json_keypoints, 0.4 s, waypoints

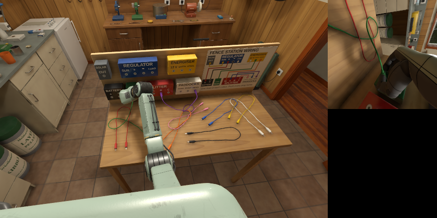R -76 765 102, 14 73 -67, -98 0 -21, 1, tips 22 40 128, 25 67 130, 8 53 89, -13 49 79. Base. Head 83 48. Camera 39 79 742, 8 66 -74, 99 -12 0
{"arm": {"points": [-93.3, 677.8, 182.2, -66.1, 765.5, 104.3, -86.6, 765.5, 99.9], "thumb": [22.2, 39.9, 128.0], "index": [24.6, 67.3, 130.0], "middle": [8.4, 52.7, 88.7], "ring": [-13.4, 48.5, 78.7]}, "base": [0.0, 0.0, 0.000], "head": [1.452, 0.839]}

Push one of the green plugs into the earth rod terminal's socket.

{"arm": {"points": [-92.9, 680.9, 181.9, -66.2, 768.6, 103.9, -85.8, 768.6, 99.7], "thumb": [24.2, 56.1, 121.3], "index": [27.7, 54.2, 122.6], "middle": [8.4, 51.9, 81.8], "ring": [-13.3, 48.5, 72.8]}}
